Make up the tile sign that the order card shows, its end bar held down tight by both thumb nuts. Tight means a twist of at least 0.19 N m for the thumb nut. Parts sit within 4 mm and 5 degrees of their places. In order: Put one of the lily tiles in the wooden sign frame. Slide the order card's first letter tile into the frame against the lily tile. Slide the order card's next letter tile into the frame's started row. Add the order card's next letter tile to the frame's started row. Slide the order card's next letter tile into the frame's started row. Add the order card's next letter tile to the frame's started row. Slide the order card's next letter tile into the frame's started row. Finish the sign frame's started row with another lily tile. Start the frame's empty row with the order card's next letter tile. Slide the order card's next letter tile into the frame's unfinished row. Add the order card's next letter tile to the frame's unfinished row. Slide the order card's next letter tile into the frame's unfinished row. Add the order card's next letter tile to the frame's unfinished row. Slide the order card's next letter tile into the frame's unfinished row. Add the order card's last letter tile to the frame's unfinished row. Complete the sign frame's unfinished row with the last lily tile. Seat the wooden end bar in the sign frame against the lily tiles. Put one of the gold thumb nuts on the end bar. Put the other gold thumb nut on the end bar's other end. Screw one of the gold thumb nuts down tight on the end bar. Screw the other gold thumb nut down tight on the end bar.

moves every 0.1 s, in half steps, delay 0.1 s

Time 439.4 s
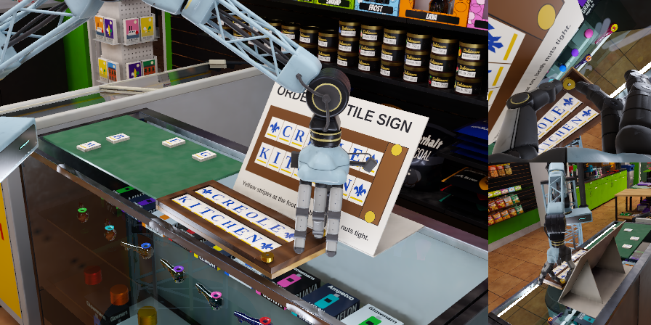C523 R541655539499600496473496404024t500474676i530606671m500522678r470607670e441533565

Rt500504500m500495500
hold
Rt500499500m500495500
Rt500502499i500500499m500496498r500506495
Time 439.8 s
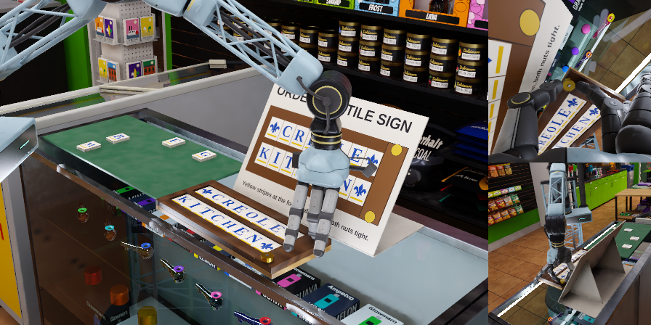C523 R541656540499600496464496407022t500476676i530624658m500521678r470618662e442534566

Rt500505498i500495504m500491496r500503498
R500502500t500509497i500493506m500488495r500497502
Ri500492506r500492507
Ri500492506r500492506
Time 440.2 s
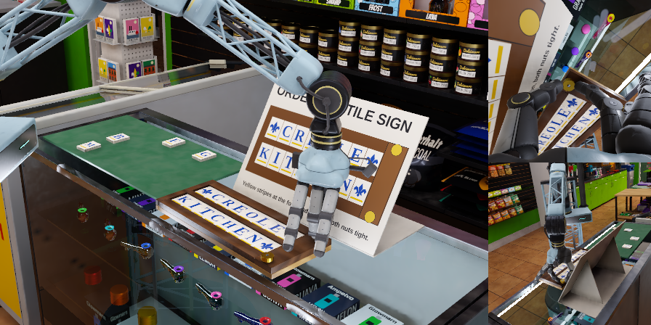C523 R541656539499600496464496407020t500476675i530620660m500519677r470620661e442534566

Ri500492506r500492506
Ri500492505r500492505
Ri500492505r500492505
Ri500492505r500493504
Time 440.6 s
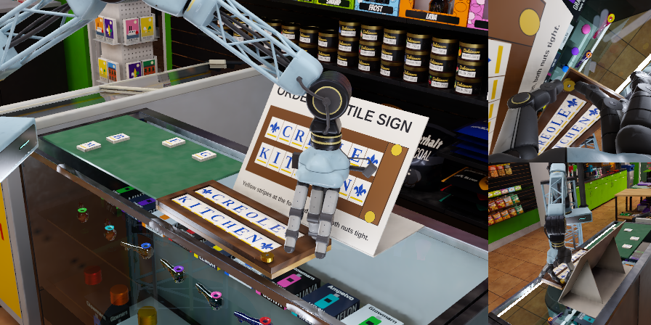C523 R541656539499600496464496407019t500476675i530611668m500519677r470610669e442534566

Ri500492505r500493504
Ri500492504r500494503
Ri500493504r500495503
Ri500494502r500496502
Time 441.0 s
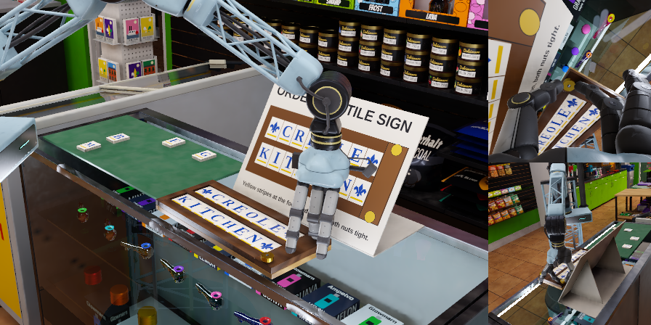C523 R541656539499600496464496407019t500476675i530601674m500519677r470601673e442534566

hold
hold
Rt500510497i500501500m500485495
R500500500500502500500t500517494i500504499m500475489r500501499
R500500502498512500500t500521491i500502499m500469485r500499500
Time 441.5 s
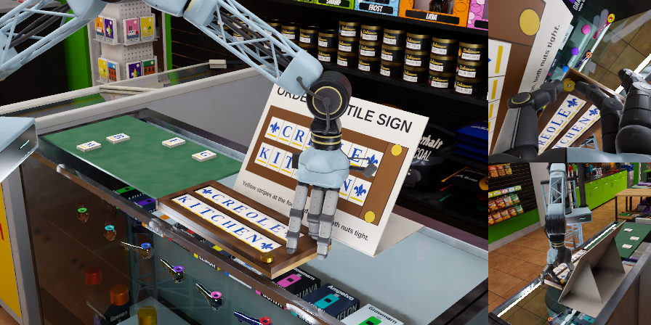C523 R541656539499600496464496407019t500477675i530596676m500519677r470597675e442534566

R500500502498524500500t500521491i500499500m500468484
R500500500500532500500t500522491i500498501r500498501
R500500500500534500500t500521491
R500500498500532500500i500499501r500498501
